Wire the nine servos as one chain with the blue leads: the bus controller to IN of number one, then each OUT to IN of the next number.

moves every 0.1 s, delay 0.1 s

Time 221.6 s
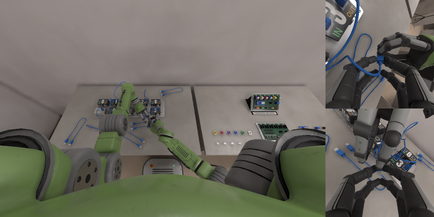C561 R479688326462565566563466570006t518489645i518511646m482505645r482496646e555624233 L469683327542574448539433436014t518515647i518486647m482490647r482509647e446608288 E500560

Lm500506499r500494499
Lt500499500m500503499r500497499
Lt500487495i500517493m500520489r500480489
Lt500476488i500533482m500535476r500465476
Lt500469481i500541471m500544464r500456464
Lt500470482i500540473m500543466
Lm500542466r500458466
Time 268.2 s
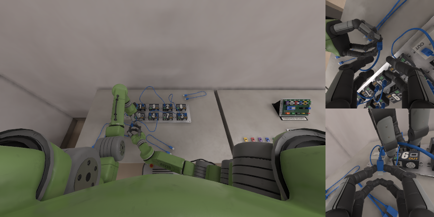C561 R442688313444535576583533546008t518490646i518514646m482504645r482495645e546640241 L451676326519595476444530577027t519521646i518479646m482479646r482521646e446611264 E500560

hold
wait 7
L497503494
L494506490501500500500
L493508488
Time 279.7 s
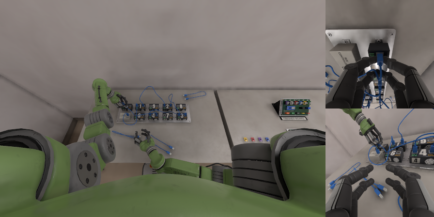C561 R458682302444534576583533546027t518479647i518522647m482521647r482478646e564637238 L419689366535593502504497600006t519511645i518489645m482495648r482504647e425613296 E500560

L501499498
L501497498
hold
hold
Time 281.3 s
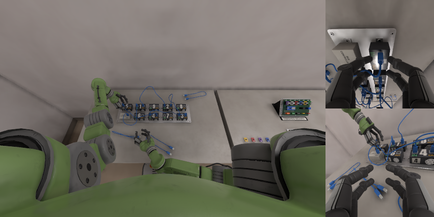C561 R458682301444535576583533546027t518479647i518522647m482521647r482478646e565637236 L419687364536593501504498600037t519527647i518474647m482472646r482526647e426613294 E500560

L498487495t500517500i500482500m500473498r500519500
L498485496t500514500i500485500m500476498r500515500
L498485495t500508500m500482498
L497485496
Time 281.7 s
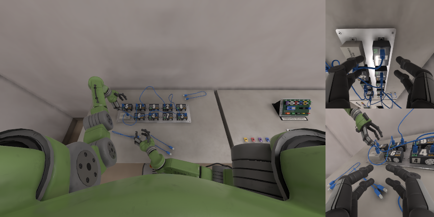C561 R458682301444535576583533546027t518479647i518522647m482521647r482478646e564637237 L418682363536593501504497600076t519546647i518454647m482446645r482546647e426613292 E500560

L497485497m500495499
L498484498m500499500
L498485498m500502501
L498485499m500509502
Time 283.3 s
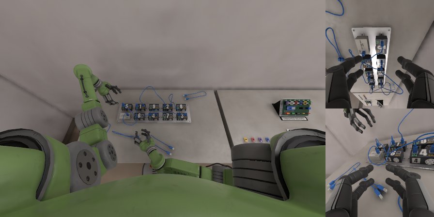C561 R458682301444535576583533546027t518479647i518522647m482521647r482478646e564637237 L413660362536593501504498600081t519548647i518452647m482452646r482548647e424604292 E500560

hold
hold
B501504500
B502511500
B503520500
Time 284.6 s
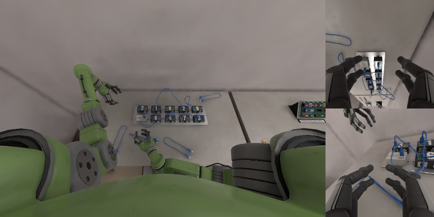C561 R458682301444535576583533546027t518479647i518522647m482521647r482478646e567637236 L413660362536593501504498600081t519548647i518452647m482452646r482548647e427604292 E500560

B508560501
B508559501
B508557501
B508554500
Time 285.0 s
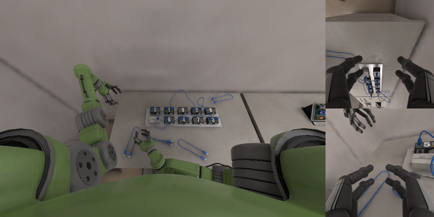C561 R458682301444535576583533546027t518479647i518522647m482521647r482478646e568637236 L414660362537593501504498600081t519548647i518452647m482452646r482548647e428604292 E500560

B507550500
B506545500
B505539501
B505532501
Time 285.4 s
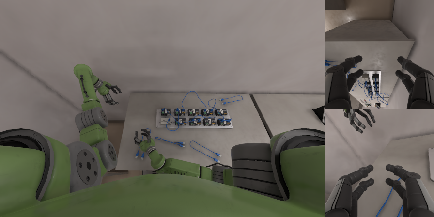C561 R459682301444535576583533546027t518479647i518522647m482521647r482478646e568637236 L414660362537593501504498600081t519548647i518452647m482452646r482548647e427603291 E500560

B504525500
B503518500
B501510500
hold
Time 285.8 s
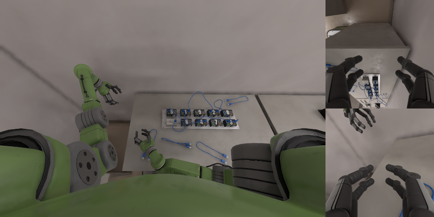C561 R459682301444535576583533546027t518479647i518522647m482521647r482478646e567637236 L414660362537593501504498600081t519548647i518452647m482452646r482548647e426604292 E500560

hold
hold
hold
hold
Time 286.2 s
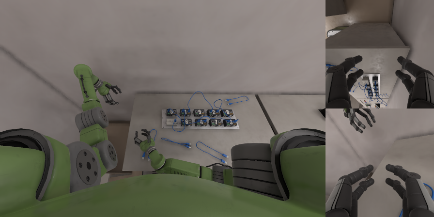C561 R458682301444534576583533546027t518479647i518522647m482521647r482478646e564637237 L414660362536593501504498600081t519548647i518452647m482452646r482548647e424604292 E500560

hold
hold
hold
hold
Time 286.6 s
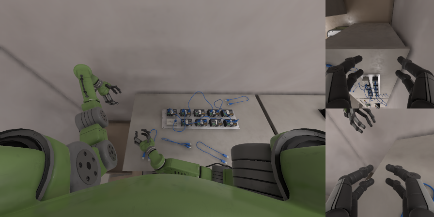C561 R458682301444535576583533546027t518479647i518522647m482521647r482478646e565637236 L414660362537593501504498600081t519548647i518452647m482452646r482548647e425604292 E500560

R504500494496501499500
R505500488491502497500
R508501480484503495500
R510501474478504493500
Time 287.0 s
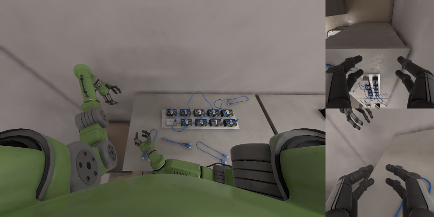C561 R459683298447543573585534541027t518479647i518522647m482521647r482478646e565636237 L413660362536593501504498600081t519548647i518452647m482452646r482548647e424604292 E500560

R510502470475505492500
R510502469475506491500
R510502469475507490500
R510502470474507489500 Lt500498500i500502500m500503500r500497500
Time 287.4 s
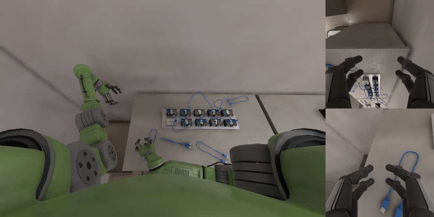C561 R464685285459572556591536521027t518479647i518522647m482522647r482478646e566633238 L413660362537593501504498600081t519548647i518452647m482452646r482548647e424604292 E500560

R510502471475508489500 Lt500492500i500508500m500509500r500492500
R510503472476509488500 Lt500489500i500511500m500513500r500488500
R510504473476509487500 Lt500491500i500512500m500513500r500488500
R509504474477509487500 Lt500490500i500512500m500512500r500488500
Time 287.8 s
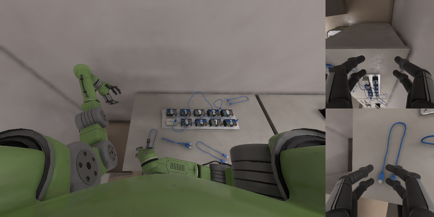C561 R469687272477593530597524499027t518479647i518522647m482522647r482478646e560631238 L413660362537593501504498600064t519540647i518460647m482461646r482539647e424604292 E500560

R508507475478510486500 Lt500488500i500512500m500512500r500488500
R507511479479510486500 Lt500488500i500512500m500512500r500488500
R505515487486506491500 Lt500496499i500505499m500504499r500495499
R503516495495503496500 Lt500486496i500521494m500519494r500480494
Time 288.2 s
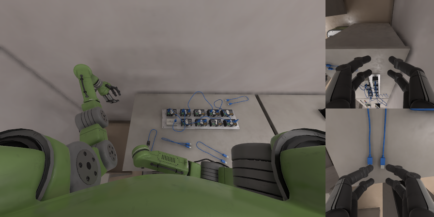C561 R472691262497600501598503481027t518479647i518522647m482522647r482478646e549629240 L414660362536593501504498600037t519526647i518473647m482475646r482526647e424604292 E500560

R502513498 Lt500496500i500504500m500503500r500497500
R501507498 Lt500491497i500513496m500512497r500488496
Lt500503502i500494502m500494503r500506503
R501500499500500500500 Li500495502
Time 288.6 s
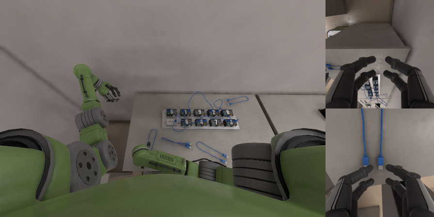C561 R473696261500600499598500480027t518479647i518522647m482522647r482478646e547630241 L414660362536593501504498600017t519518645i518485644m482485644r482515644e424604292 E500560

hold
Li500497501
hold
hold
R502506499500502500500
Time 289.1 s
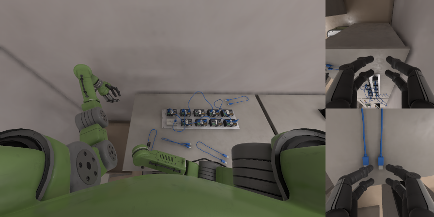C561 R473696261500600499598500480027t518479647i518522647m482522647r482478646e547630241 L414660362537593501504498600027t519522647i518479647m482479646r482521647e424604292 E500560

R504512499501503500500
R503514500501503500500
R502514499
R501511499
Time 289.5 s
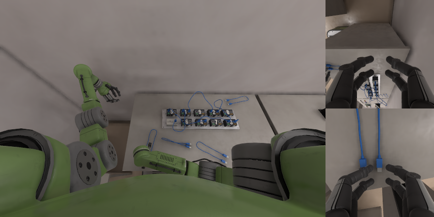C561 R473700261500600500597500477027t518479647i518522647m482522647r482478646e548631241 L414660362537593501504498600028t519522647i518478647m482479646r482521647e424604292 E500560

R501507499
hold
hold
R501500499t500503500i500497500m500497500r500502500
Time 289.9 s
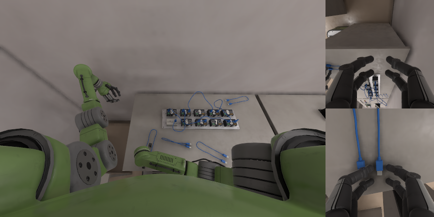C561 R473703261500600500597500476027t518479647i518522647m482521647r482478646e547631241 L414660362537593501504498600028t519522647i518478647m482479646r482521647e424604292 E500560

Rt500505500i500495500m500495500r500505500
Rt500505500m500495500
Rt500505500i500495500m500495500r500505500
Rt500505500i500495500m500495500r500505500
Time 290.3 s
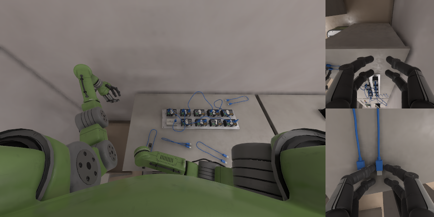C561 R473703261500600500597500476018t518483647i518518647m482517647r482482646e547631241 L414660362537593501504498600028t519522647i518478647m482479646r482521647e424604292 E500560

Rt500505500i500495500m500495500r500505500
Rt500505500i500495500m500495500r500505500
Rt500500499i500500499m500495500r500505500
Ri500500499m500495500r500505500
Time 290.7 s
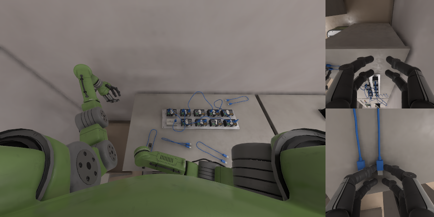C561 R473703261500600500597500476012t518487647i518515647m482512647r482487647e547631241 L414660362537593501504498600028t519522647i518478647m482479646r482521647e424604292 E500560

Rm500495500r500505500
Rm500495500r500505500
Rm500499500r500501500
Rt500512495i500482493m500484491r500516491
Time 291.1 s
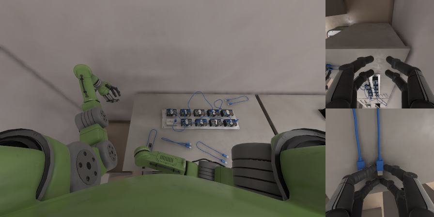C561 R473703261500600500597500476014t518486646i518516646m482507647r482493647e547631241 L414660362537593501504498600028t519522647i518478647m482479646r482521647e424604292 E500560

Rt500523488i500467482m500469479r500531479
Rt500530482i500459472m500460468r500539469
Rm500462470r500538471
Ri500460473
Rt500528483
hold
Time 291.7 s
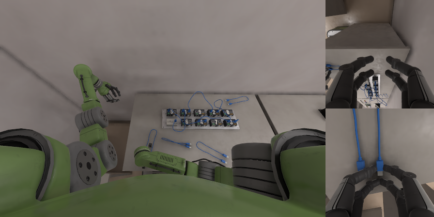C561 R473703261500600500597500476008t518489645i518513645m482504645r482495645e547631241 L414660362537593501504498600028t519522647i518478647m482479646r482521647e424604292 E500560

R501498499
R501489499501499501500
R501479499503498502500
R502478501508497505500
R503482503512495507500
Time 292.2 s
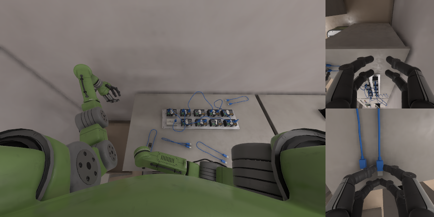C561 R473699261498600502597502478008t518489645i518513645m482504645r482495645e549630240 L414660362537593501504498600028t519522647i518478647m482479646r482521647e424604292 E500560

R503486507514494508500
R503489512515494509500 L503499498
R503492516515494509500 L511501492498498501500
R503495517516494508500 L521504485496495502500
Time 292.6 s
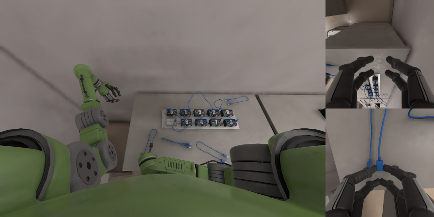C561 R474692265486597521598517487008t518489645i518513645m482504645r482495645e559630239 L414660362537593501504498600028t519522647i518478647m482479646r482521647e424604292 E500560

R502497517516494508500 L532506478494493502500
R502498518516494508500 L538507474493491503500
R503499519517495507500 L541508473492491503500
R503499519517495507500 L541508472492491503500
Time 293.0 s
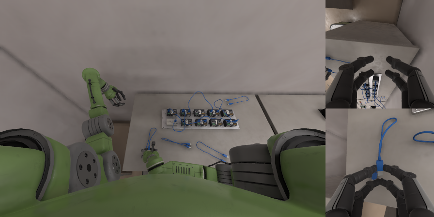C561 R474690274473587540596529502008t518489645i518513645m482504645r482495645e568630238 L426663354533594497493505600028t519522647i518478647m482479646r482521647e433607283 E500560

R502499519517495507500 L541508472492491503500
R501500520518495507500 L541509472492491503500
R501500520518496507500 L540509473492490503500
R502500520518496506500 L540509472492490503500
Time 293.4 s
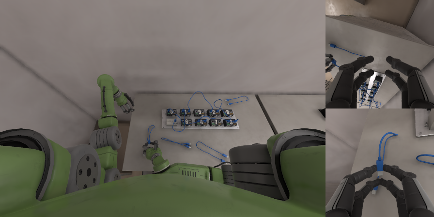C561 R474689282463574556592535515008t518489645i518513645m482504645r482495645e574631238 L441666343529595492481514597028t519522647i518478647m482479646r482521647e441610272 E500560

R501500521518497506500 L541509472492491503500
R501500521518497506500 L540510472492491504500
R501500521518497506500 L540510472493490504500
R500500520517497505500 L540509471493490504500
